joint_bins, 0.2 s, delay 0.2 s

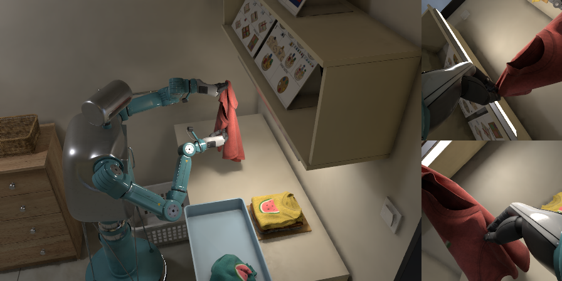R joints 51 9 -45 109 -10 -58 125, 606 43 301, 53 84 -11, 85 -53 2, 0, tips 14 38 125, 20 50 125, 4 47 126. L joints 103 12 -53 97 16 -89 -33, 623 75 531, 83 54 -11, -55 84 -1, 0, tips 15 -36 125, 23 -49 125, 3 -50 126. Torso joints 264. Base. Camera 289 -1435 1378, 14 79 -60, 98 -19 -3

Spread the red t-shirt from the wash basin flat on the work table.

140 140 127 127 161 132 113 0 128 128 128 128 128 128 128 128 128 129 127 132 125 132 122 130 0 128 128 128 128 128 128 128 128 128 128 128 128 128
